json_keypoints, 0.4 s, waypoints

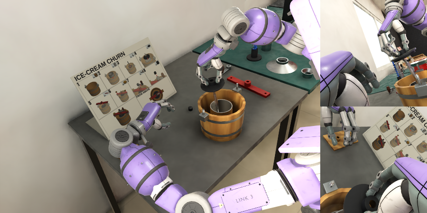R 544 63 1012, -12 -10 -99, 81 56 -15, 22, tips 16 29 124, 24 66 125, 6 66 124, -10 43 56. L 579 251 942, 4 -74 -67, -36 61 -70, 37, tips 15 -21 124, 24 -72 125, 6 -72 125, -10 -40 66. Base. Camera -19 678 1557, 66 -44 -61, -64 -76 -14
{"right": {"points": [557.9, 74.0, 1130.4, 526.4, 50.7, 1015.0, 560.6, 74.4, 1008.6], "thumb": [15.5, 28.7, 123.9], "index": [24.2, 65.6, 125.2], "middle": [6.1, 65.9, 124.5], "ring": [-10.4, 43.3, 55.7]}, "left": {"points": [574.9, 339.9, 1022.1, 569.3, 268.1, 922.1, 589.4, 233.2, 962.1], "thumb": [14.9, -20.7, 124.2], "index": [24.1, -72.5, 125.0], "middle": [6.3, -72.4, 125.2], "ring": [-9.9, -40.1, 65.9]}, "base": [0.0, 0.0, 0.000]}

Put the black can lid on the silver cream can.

{"right": {"points": [559.7, 73.2, 1120.3, 533.8, 53.5, 1004.0, 556.2, 69.0, 999.6], "thumb": [17.5, 46.7, 117.9], "index": [21.3, 54.6, 121.2], "middle": [6.1, 57.9, 121.5], "ring": [-10.4, 43.4, 55.7]}, "left": {"points": [575.0, 339.4, 1021.1, 569.4, 267.6, 921.0, 589.6, 232.7, 961.0], "thumb": [14.7, -20.5, 124.2], "index": [24.0, -72.4, 124.9], "middle": [6.6, -72.3, 125.2], "ring": [-10.1, -40.1, 65.6]}, "base": [0.6, 0.0, 0.000]}
